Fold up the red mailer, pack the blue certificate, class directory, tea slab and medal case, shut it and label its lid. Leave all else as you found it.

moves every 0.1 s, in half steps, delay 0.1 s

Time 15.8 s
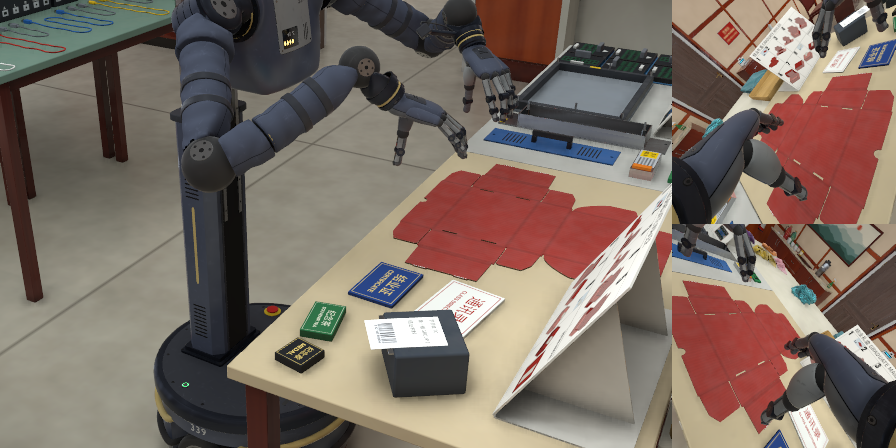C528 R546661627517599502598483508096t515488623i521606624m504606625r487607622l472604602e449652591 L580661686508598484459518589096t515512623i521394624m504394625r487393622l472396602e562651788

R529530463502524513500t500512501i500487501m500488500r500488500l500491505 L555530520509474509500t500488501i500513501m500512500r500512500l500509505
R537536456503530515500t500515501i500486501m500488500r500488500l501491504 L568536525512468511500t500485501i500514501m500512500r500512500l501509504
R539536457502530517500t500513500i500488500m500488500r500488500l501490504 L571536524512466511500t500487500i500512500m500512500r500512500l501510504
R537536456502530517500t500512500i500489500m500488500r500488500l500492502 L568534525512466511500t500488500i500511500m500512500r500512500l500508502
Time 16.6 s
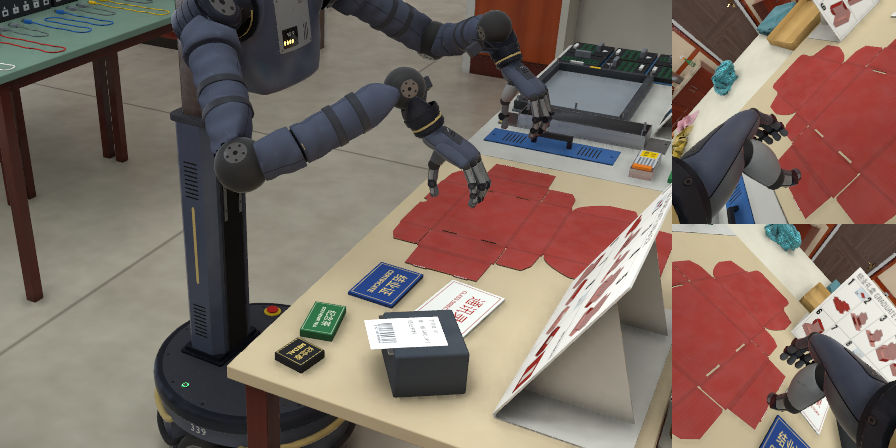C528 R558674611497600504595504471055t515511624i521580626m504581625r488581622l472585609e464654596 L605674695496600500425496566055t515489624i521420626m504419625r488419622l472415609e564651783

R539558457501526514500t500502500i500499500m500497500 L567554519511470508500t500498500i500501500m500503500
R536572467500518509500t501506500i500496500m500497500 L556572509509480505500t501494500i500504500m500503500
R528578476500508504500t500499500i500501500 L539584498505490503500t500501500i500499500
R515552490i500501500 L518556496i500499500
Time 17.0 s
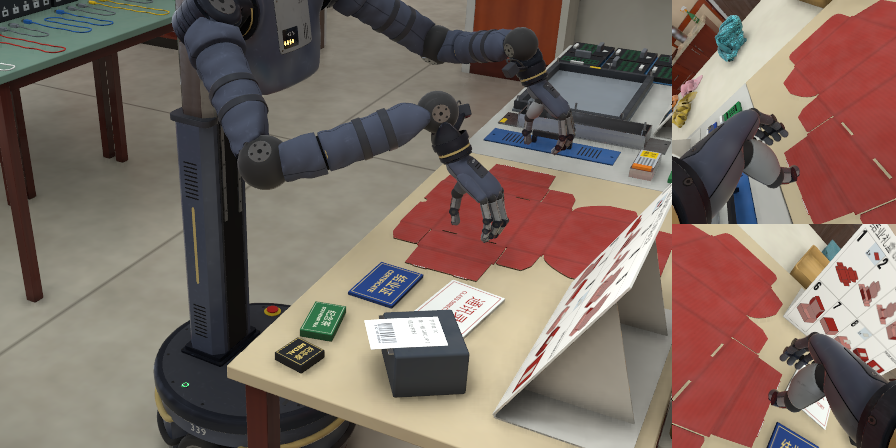C528 R567689601487599507587514453048t515516624i521578625m504580625r488580622l472582609e473656602 L620689699487599507413486548048t515484624i521422625m504420625r488420622l472418609e565654775

R504518497 L504518497
L498500499
hold
hold
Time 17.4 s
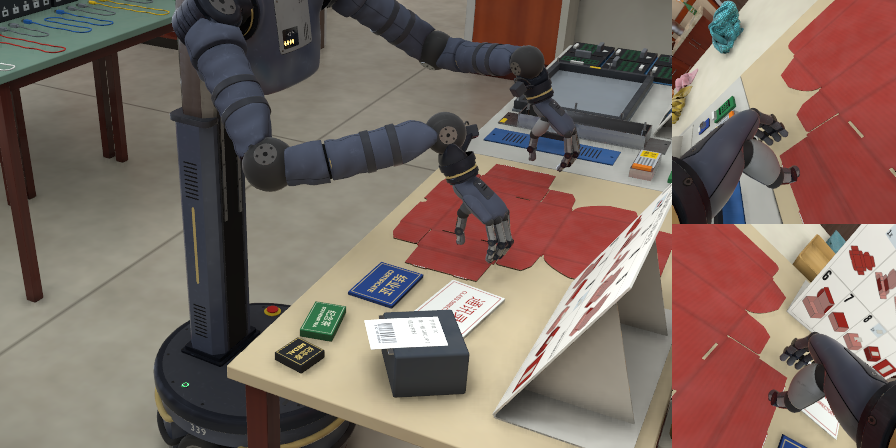C528 R568694600487599507587515453050t515515624i521579625m504580625r488580622l472582609e473656602 L621694699487599507413486547050t515485624i521421625m504420625r488420622l472418609e564655775

hold
hold
R500498500
hold
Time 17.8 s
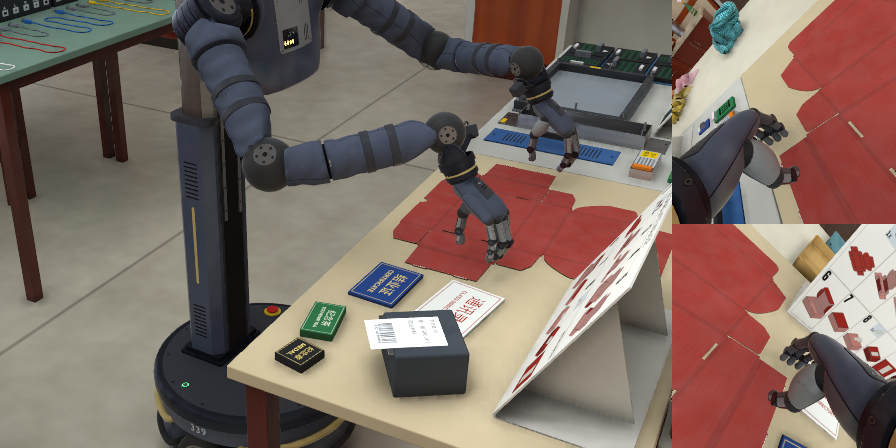C528 R568694600487599507587514453050t515515624i521579625m504580625r488580622l472582609e473656602 L621694698488599507413486547050t515485624i521421625m504420625r488420622l472418609e564655775

R502500501
hold
hold
R507528499 L507526499
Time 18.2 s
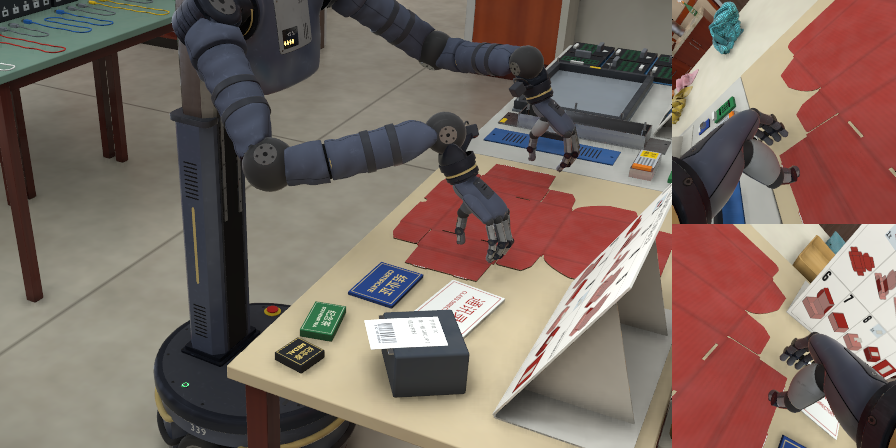C528 R568694600487599507587514453050t515515624i521579625m504580625r488580622l472582609e474656602 L621694699488599507413486547050t515485624i521421625m504420625r488420622l472418609e564655775

R513552498 L513552498
R510548498 L508550497
R503528499 L502530501
R490512506 L490512506
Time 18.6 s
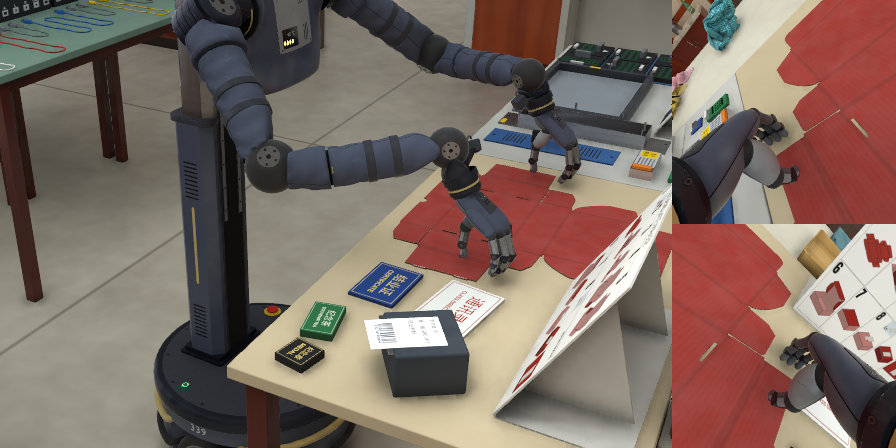C528 R570702600487599507587515453050t515515624i521579625m504580625r488580622l472582609e475658605 L623702698487599507413486547050t515485624i521421625m504420625r488420622l472418609e563657773

R478502511 L478502511
R469502515 L468502517i500501500
R463502519500500500500i500499500 L463502519
R454502523e457508487 L456502524
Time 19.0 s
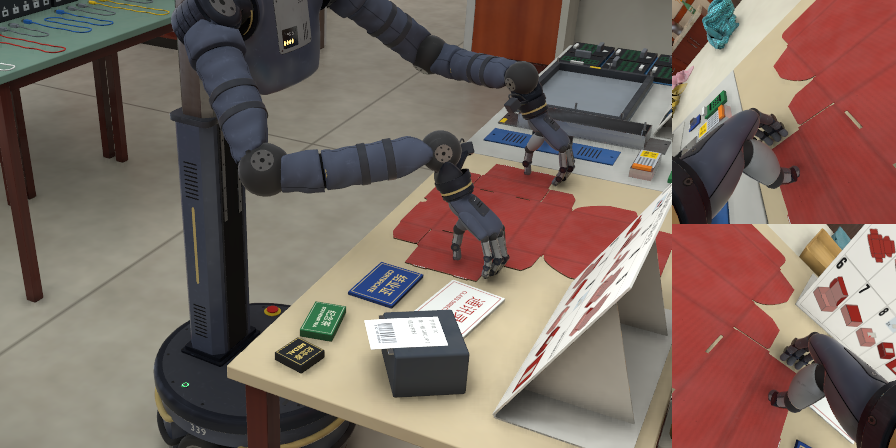C528 R566703602488599507587514453050t515515624i521580625m504580625r488580622l472582609e469661604 L618703701488599507413486547051t515485624i521420625m504420625r488420622l472418609e560658779

R448502527 L449502527
R447502528 L447502528i500502500e482496547
R450502526i500498500 L450502526m500501500
R463502519m500499500 L462502521
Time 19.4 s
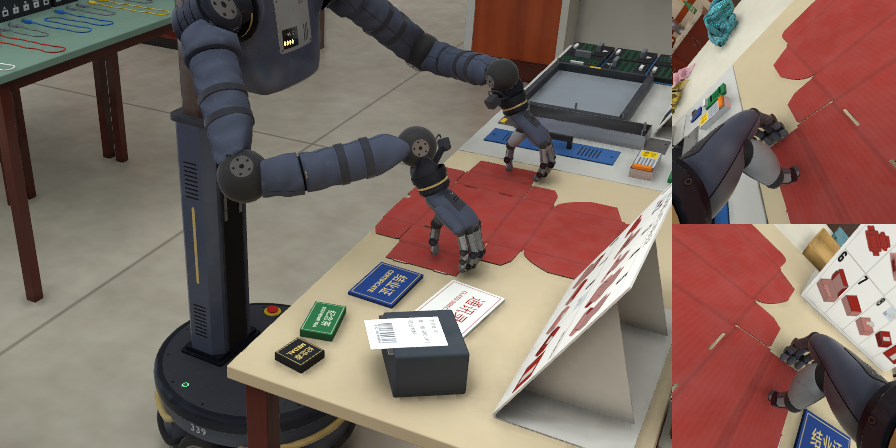C528 R556703607488599506587513453050t515515624i521580625m504580625r488580622l472582609e461662602 L609703706488599507413487547050t515485624i521420625m504420625r488420622l472418609e557658786

R476502512 L476502515
R487502507 L490502506
hold
R500502500
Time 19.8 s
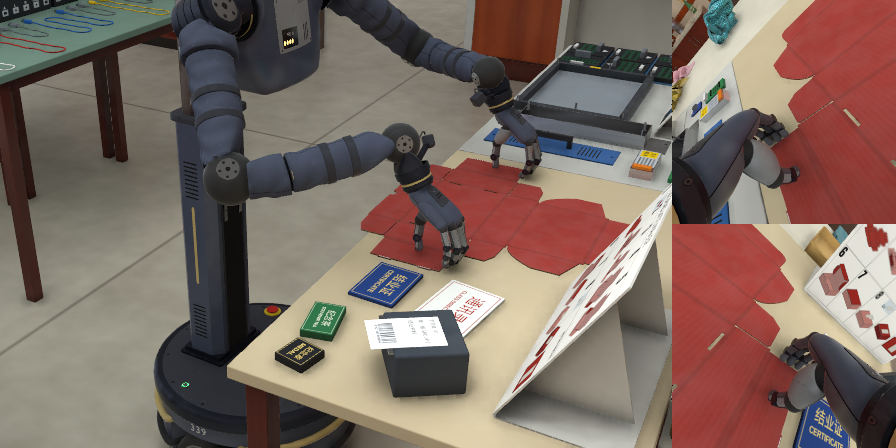C528 R550703610488599506587513453050t515515624i521579625m504579625r488580622l472582609e456663601 L603703709488599507413487547050t515485624i521421625m504421625r488420622l472418609e555658791

hold
R500498500t500504500i500495500m500496500r500496500l500496500 L498496499500502500500t500504500i500496501m500496500r500496500l500496500
R501472503501498498500t500512500i500488500m500488500r500488500l500488500 L498472487500508500500t500513500i500486500m500487500r500488500l500488498
R502448510498496495500i500488500m500488500r500488500l500488500 L497448476498516499500t500520500i500477499m500480500r500480500l500483495
R490458528495492488500t500505499i500498499m500499499r500494500l500494500 L490458468496526498500t500521499i500478498m500478500r500480500l500483493
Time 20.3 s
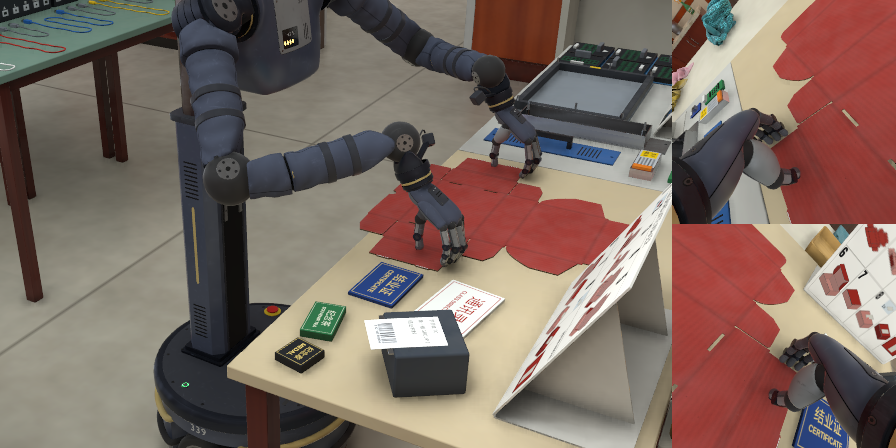C528 R551699611489599507588513454035t515522625i521571625m504572626r488572622l472574609e456662600 L603699707488599507415486551066t515493625i521412626m504412626r488412622l472410608e557656790

R476482546496490482500t501516496i500493498m500496498r500497500l500497500 L479482462495534497500t500515498
R467496555496488478500t500501500i500499500m500499500 L474494459495538497500r500492500
R467498555496486478500t501510498i500493500m500494500 L474496459495538497500
R468500556495486479500t502517494i499489498m500493499 L476496460495536497500
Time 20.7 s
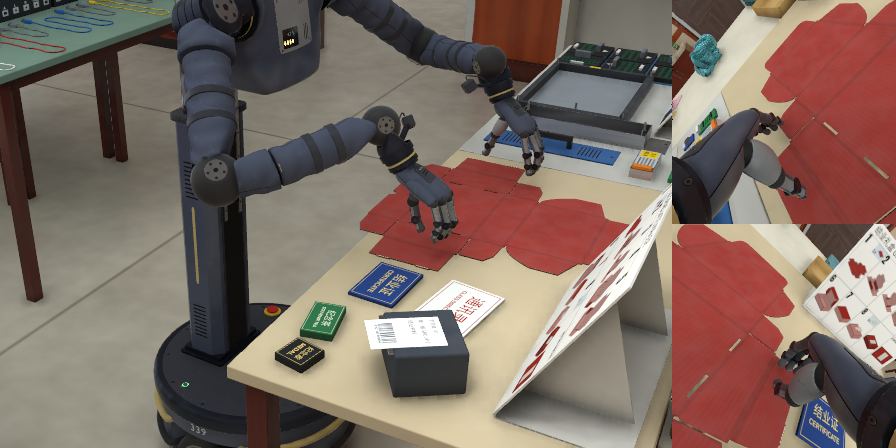C528 R547695619501600503591501460019t515533623i521565624m504568624r488567622l472569609e449664601 L599695700491599506428489569096t515511623i521394624m504395626r487395622l472396602e558656788

R468502556495486479500t500500501i500501500m500500501 L476498460495536497500
R467502557495486479500t499490503i500505501m500502501e449508507 L476498460496536498500
R467500555495486479500 L476496460496536498500
R468500556496486478500 L476496460495536497500
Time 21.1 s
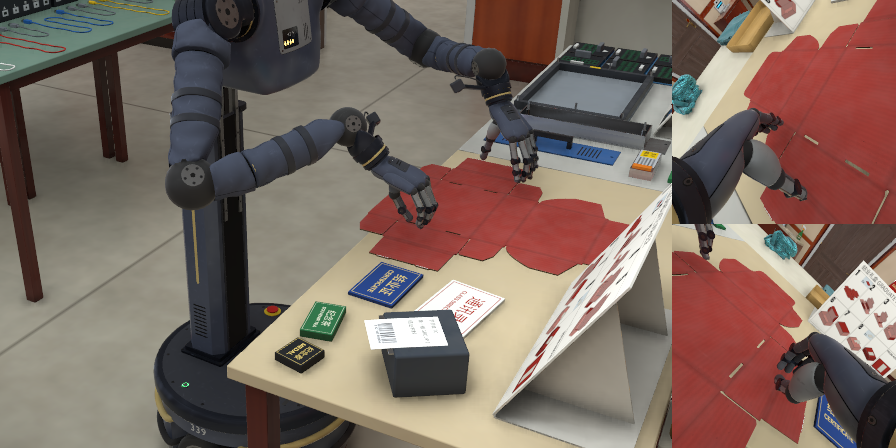C528 R540695631517599499594484470015t516535623i521564624m504565625r488567622l472569609e438666603 L594695691495600505450493586096t515512623i521394624m504394625r487393622l472396602e559656785

R469502554496488478500 L476496460495536497500
R468502556493488478500 L476496460495536497500
R467502555493486478500 L476498460495536497500
R468502553495486479500 L477500463496536498500
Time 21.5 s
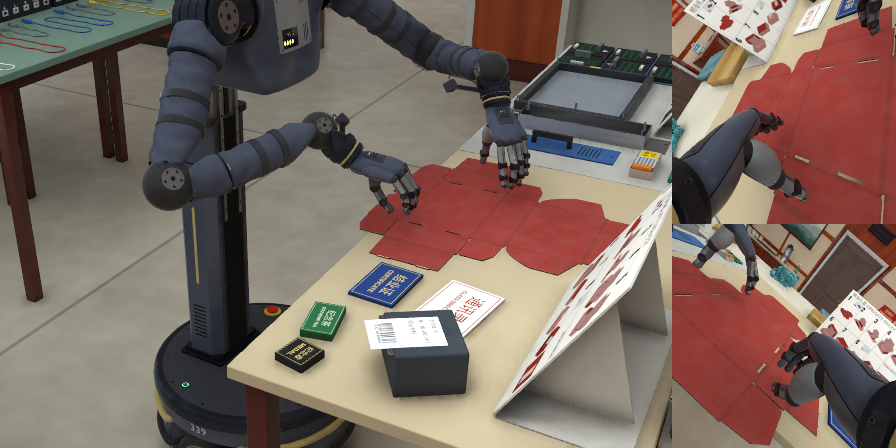C528 R534695643533594498592467480023t515528624i521566625m504566625r488567622l472569609e427669607 L589694682498600503475497597096t515512623i521394624m504394625r487393622l472396602e561657779

R469502554495486479500 L477502463496536498500
R468502556496486478500e451504528 L478508464497536501500
R468504556496488478500e451504533 L480514465497536501500
R476512555496490478500 L480518465498536499500
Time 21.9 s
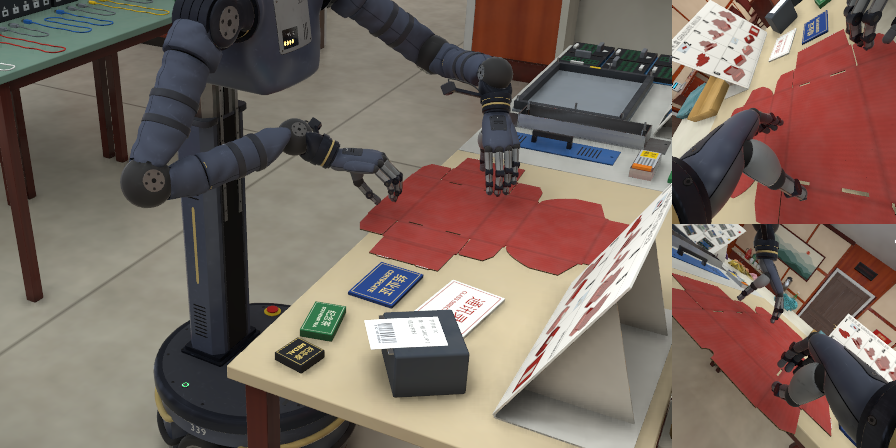C528 R527695657550587498586450493023t515528624i521566625m504566625r488567622l472569609e413670615 L583695673500600500506500600096t515512623i521394624m504394625r487393622l472396602e563657770

R484522557494492477500 L482518466500538500500
R498536555497498476500 L483520468500538500500
R512546549498502478500 L483520468500536500500
R521548543498504483500 L484522474500530500500
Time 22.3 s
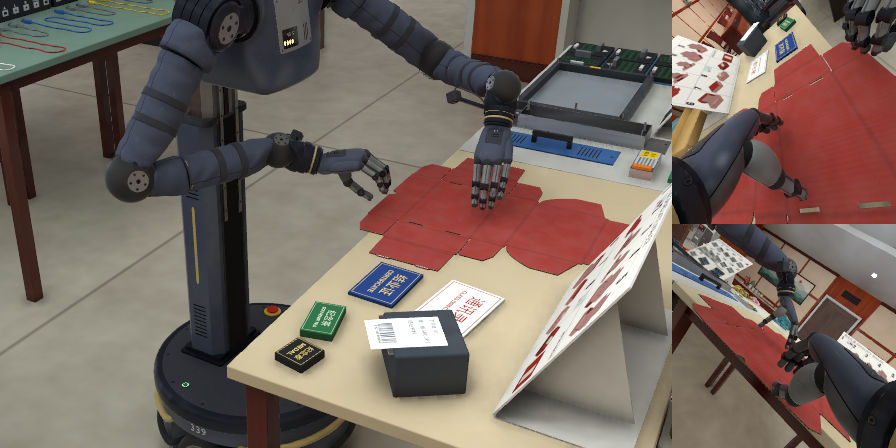C528 R525701669564577498577436497023t515528624i521566625m504566625r488567622l472569609e405677633 L579699665500600500534500594096t515512623i521394624m504394625r487393622l472396602e564657759

R528540533500504487500e509528573 L490520477498524499500
R533522520500502491500 L495520488500514500500
R535506507 L497522496
R534500500 L500524500
